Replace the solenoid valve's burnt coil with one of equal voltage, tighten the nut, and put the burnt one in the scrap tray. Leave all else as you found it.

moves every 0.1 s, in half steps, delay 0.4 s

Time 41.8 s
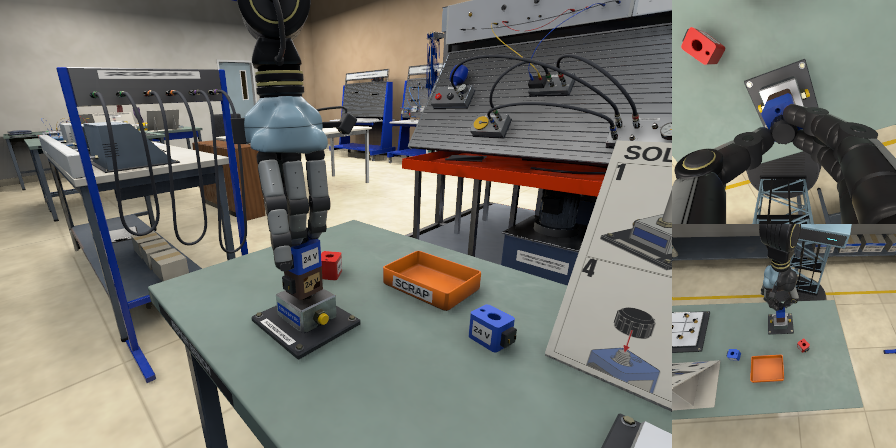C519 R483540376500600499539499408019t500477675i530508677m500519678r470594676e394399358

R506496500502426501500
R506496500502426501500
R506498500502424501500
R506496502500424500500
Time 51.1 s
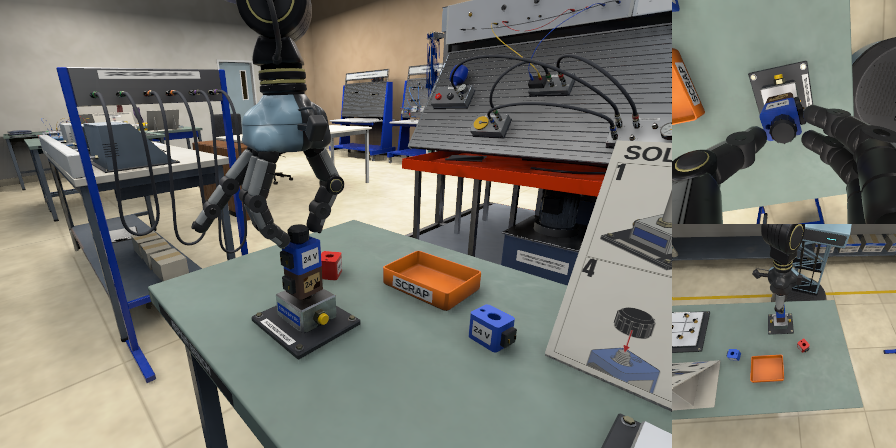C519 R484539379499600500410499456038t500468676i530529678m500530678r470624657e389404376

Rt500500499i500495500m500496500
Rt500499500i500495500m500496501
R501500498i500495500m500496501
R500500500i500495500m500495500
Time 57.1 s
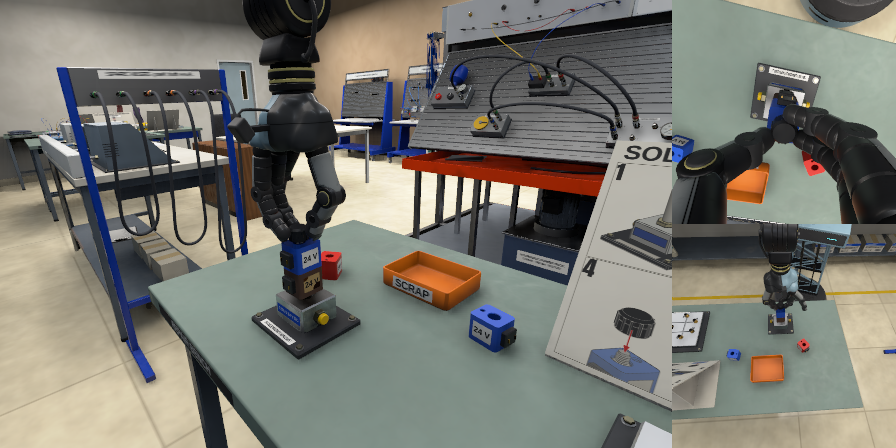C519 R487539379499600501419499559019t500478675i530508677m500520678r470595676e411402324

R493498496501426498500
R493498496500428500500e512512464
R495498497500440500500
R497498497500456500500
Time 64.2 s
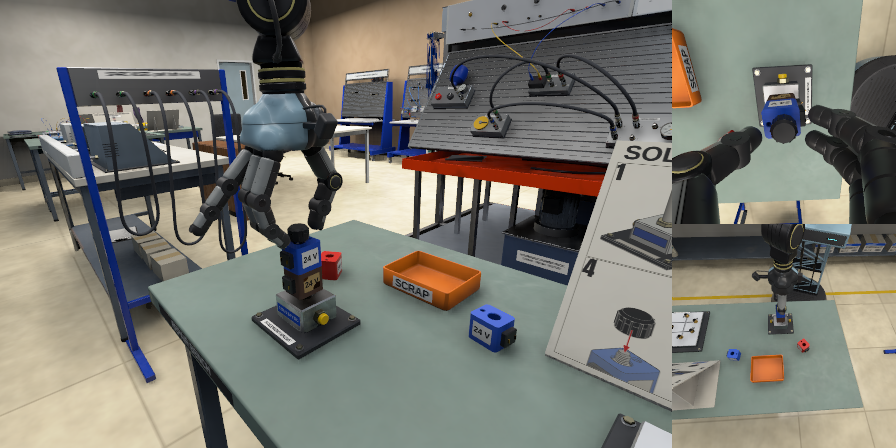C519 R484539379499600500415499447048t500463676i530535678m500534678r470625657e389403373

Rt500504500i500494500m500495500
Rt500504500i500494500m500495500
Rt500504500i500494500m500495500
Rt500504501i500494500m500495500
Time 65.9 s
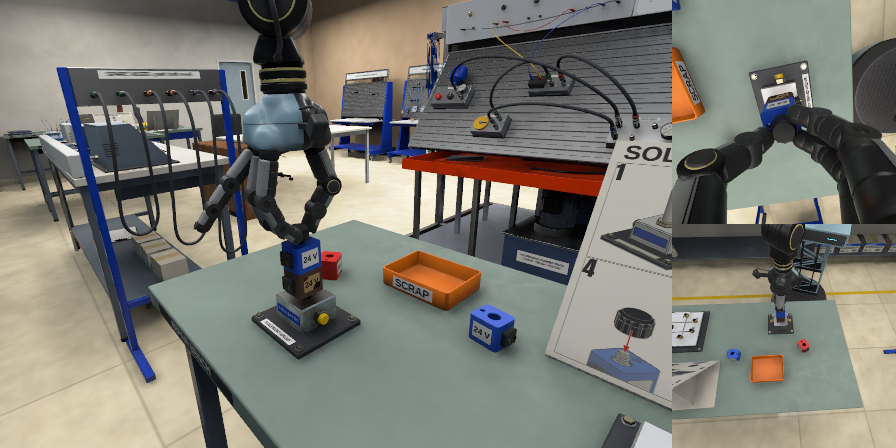C519 R484539379499600500411499455019t500477675i530511677m500520678r470621660e389404375

Rr500492505
hold
R498498499500488500500m500480493r500493504
R497498497500470500500
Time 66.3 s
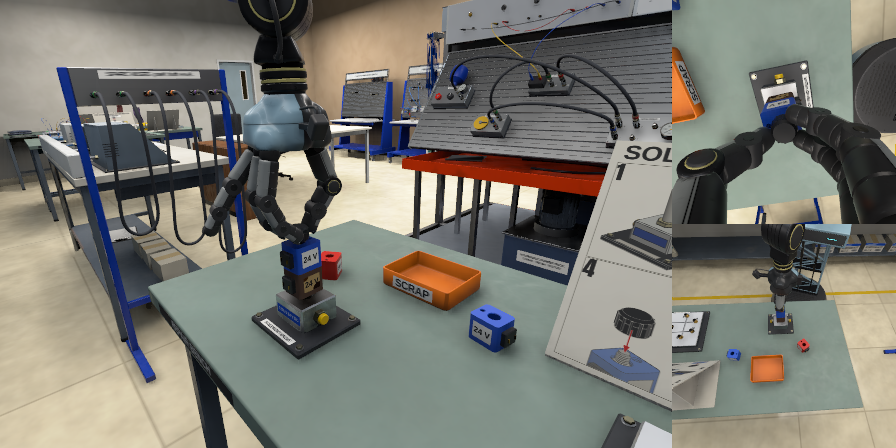C519 R484539379499600500411499455019t500478675i530510677m500520678r470612667e389404375

R497498497500450500500
R495498495500434500500t500525489i500485493m500478491r500497501
R495498495501426498500t500528487i500482492m500476490
R497498495501426498500t500531485i500480490m500473488r500497501
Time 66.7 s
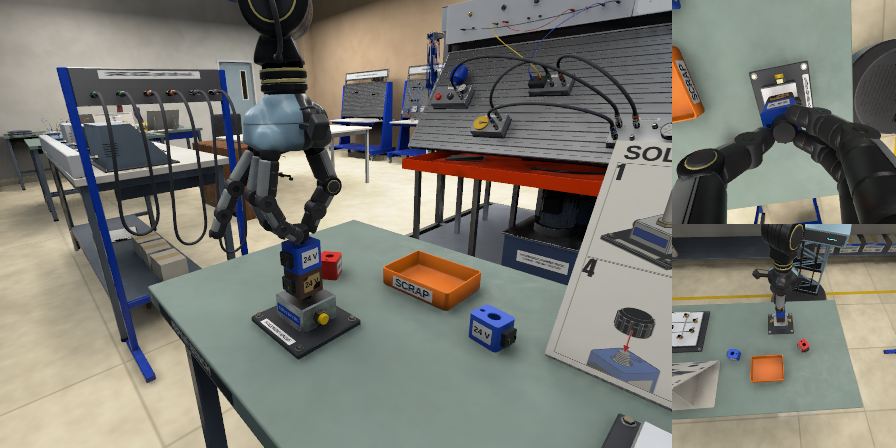C519 R484539379499600500412499452019t500478675i530510677m500520678r470604672e389404375

R498496493500426500500r500496501
R498496491500426500500t500530485
R500496492502426501500r500498501
R502496492502426501500
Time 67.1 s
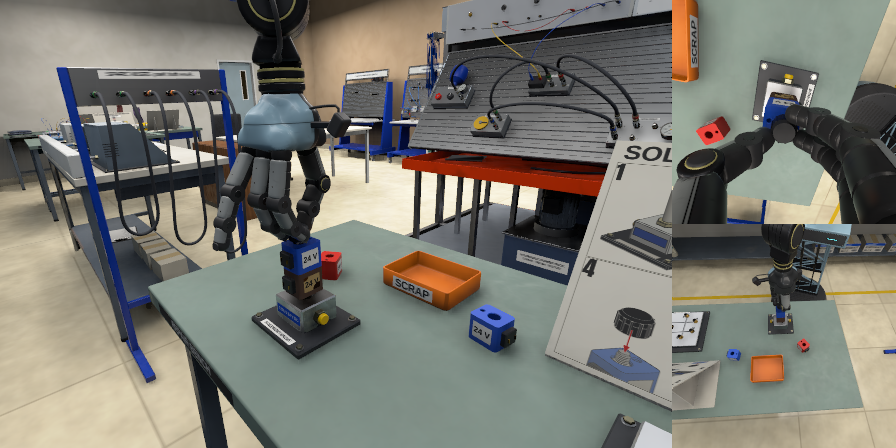C519 R484539378499600499441499419019t500478675i530510677m500520678r470598675e390401369

R502496492500426500500
R504496493501426498500
R504496493502426499500
R506496493502426501500
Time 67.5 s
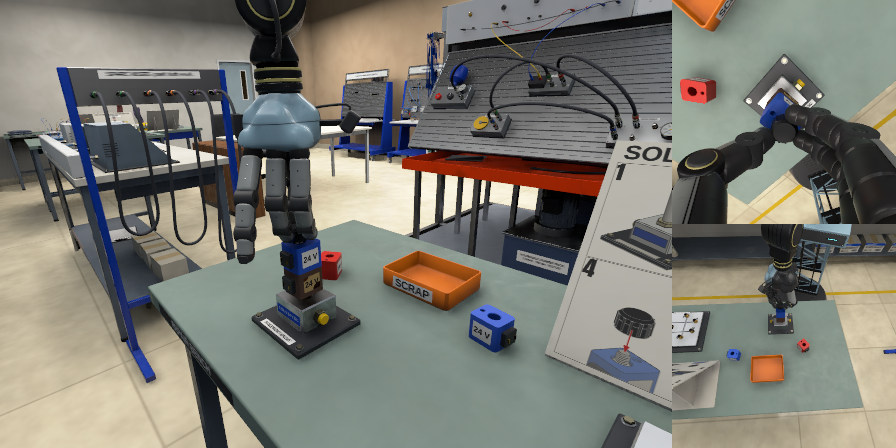C519 R483539378500600499485499401018t500478675i530510677m500520678r470595676e392399363

R506496493500426500500
R505496495500426500500
R505498497502426501500
R507500498502428501500
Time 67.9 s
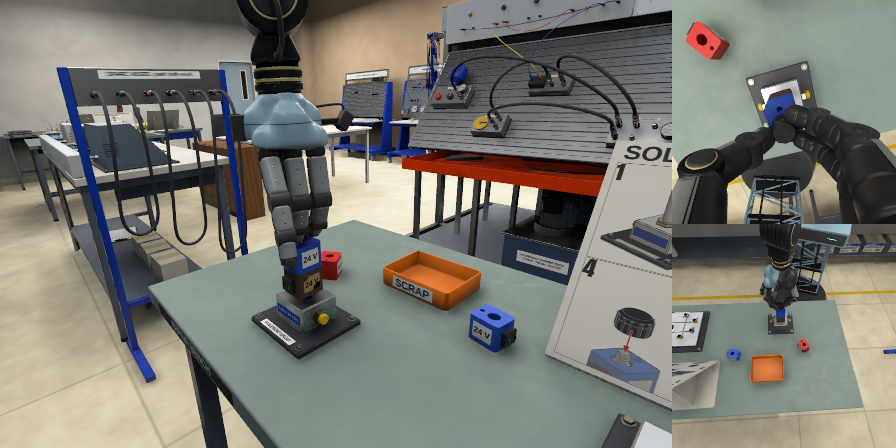C519 R483539376500600499545499411018t500478675i530509677m500520678r470595676e394398356

R506500500500426500500
R506498502500426500500i500482491
R506500502500426500500
R508500502500426500500
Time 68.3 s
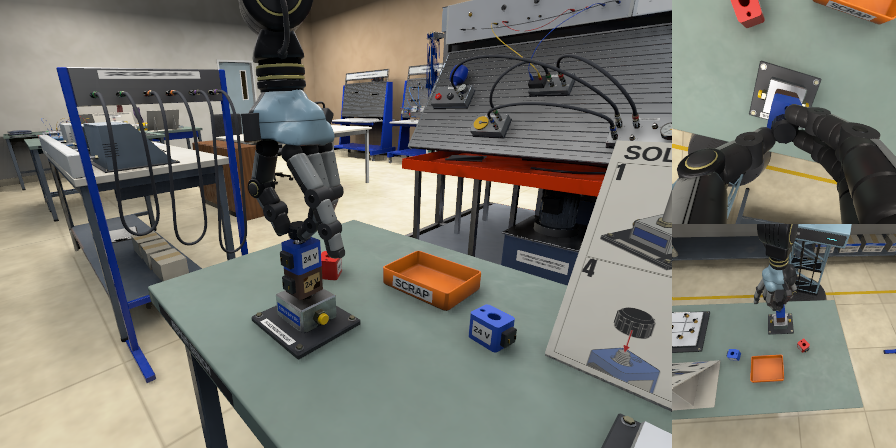C519 R484538375501600499585499447018t500479675i530509677m500520678r470595676e396397351

R506500502500426500500
R505500503502426501500
R505500503502426501500
R503500503500426500500
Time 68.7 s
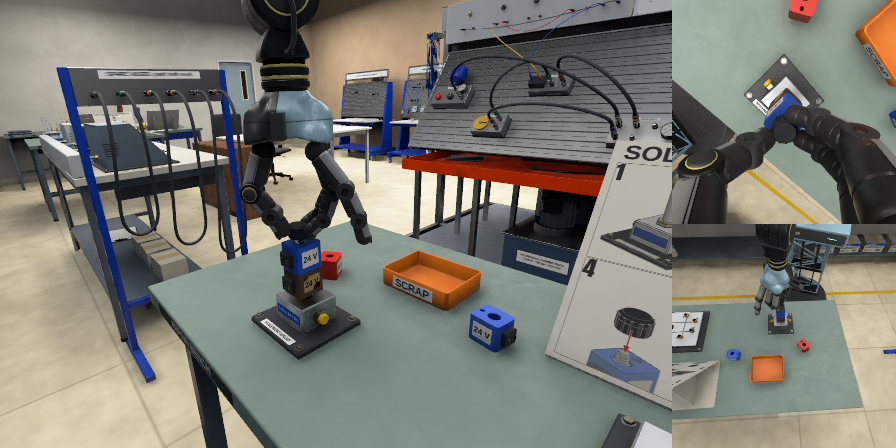C519 R485538375501600500600499498018t500479675i530510677m500520678r470595676e399398346

R503500505500426500500
R503498505500426500500
R503498505500426500500
R502500507502426501500
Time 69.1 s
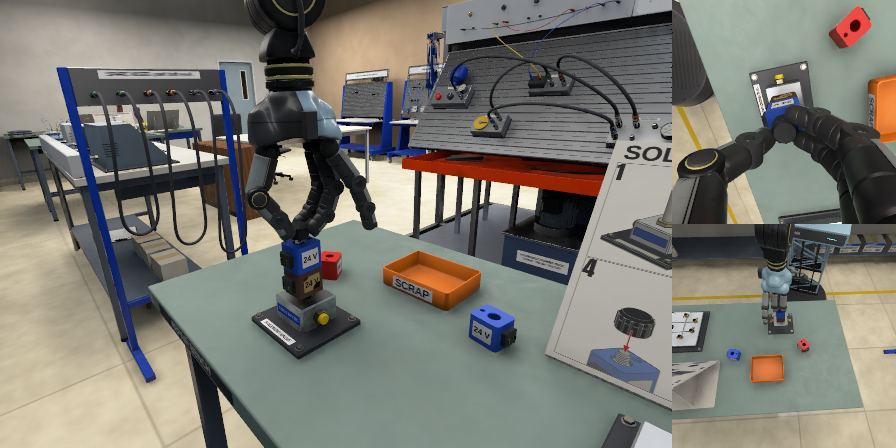C519 R486538375501600500586499551018t500479675i530510677m500520678r470595676e402398341

R500500506502426501500
R500500506500426500500m500472487
R498498508500428500500
R498498508500428500500
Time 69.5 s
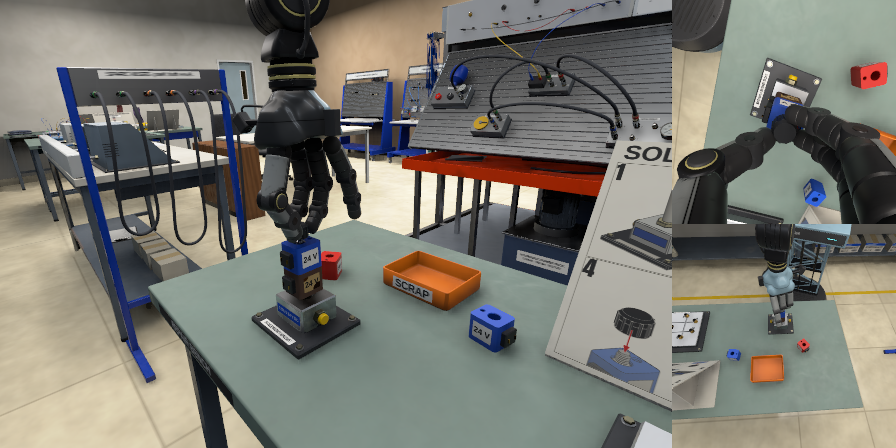C519 R487538376501600500553500585018t500479675i530510677m500520678r470595676e404399336

R498498506500426500500
R497500505500426500500
R497500505500426500500
R495500505500426500500
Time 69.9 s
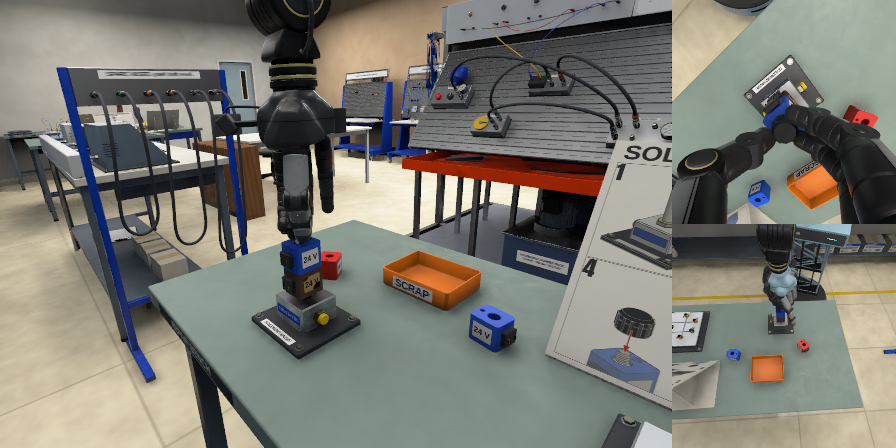C519 R487538377500600501495499600018t500479675i530509677m500520678r470595676e407400331

R495500503499426502500
R496500501501426502500
R496500501502426501500
R494500500500426500500
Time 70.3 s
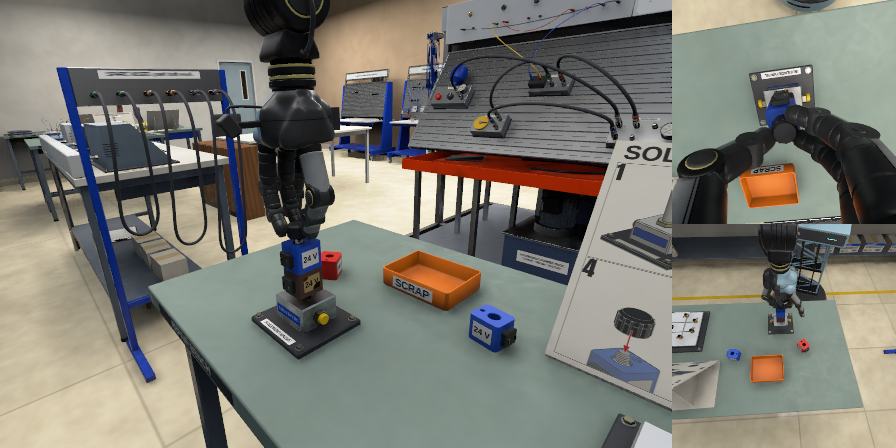C519 R487538378500600500444500583018t500479675i530510677m500520678r470595676e409401327

R492500500500426500500
R494500498500428500500
R495500497500428500500
R494500498500428500500
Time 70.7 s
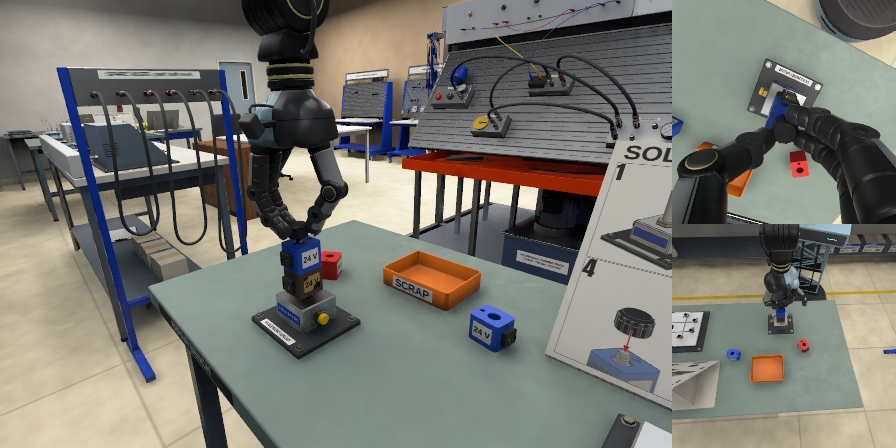C519 R486538379499600501409499541018t500479675i530510677m500520678r470595676e411402321

R494500498500440500500
R496500499500456500500
R498500499500476500500
R499500502500490500500
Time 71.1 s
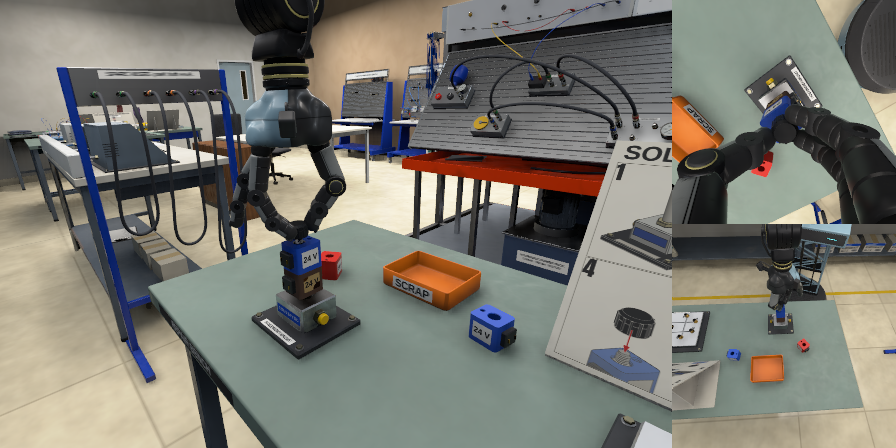C519 R485538379500600500401500488018t500479675i530510677m500520678r470595676e413404315

Rt500529486i500483492m500471486
hold
hold
hold
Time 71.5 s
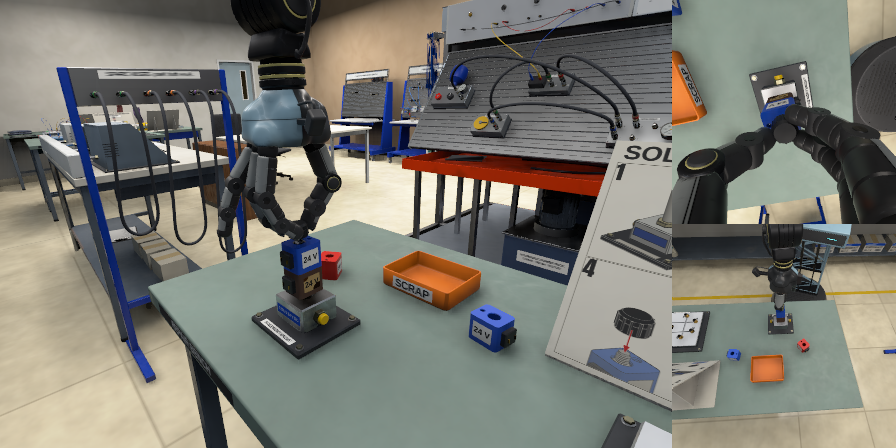C519 R484537379500600500410500457018t500479675i530510677m500520678r470595676e415405311

hold
R500502500
hold
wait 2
R500494500
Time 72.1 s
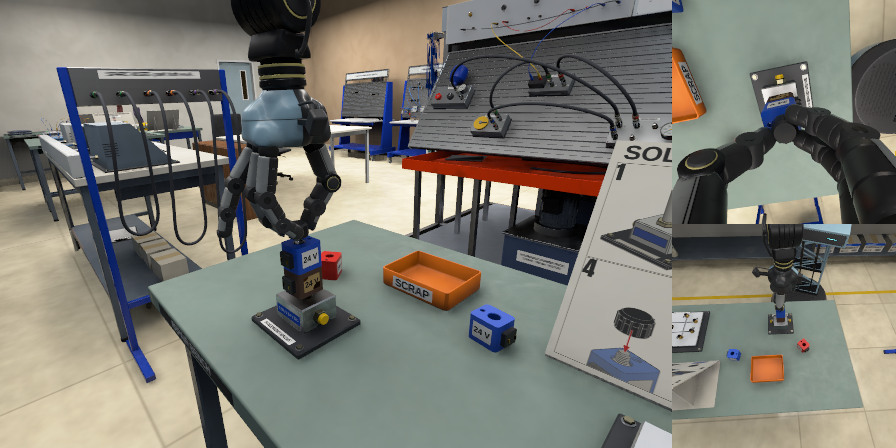C519 R484538379500600500411500455018t500479675i530510677m500520678r470595676e415405311

R500492500
R500490500
R500490500
R500490500
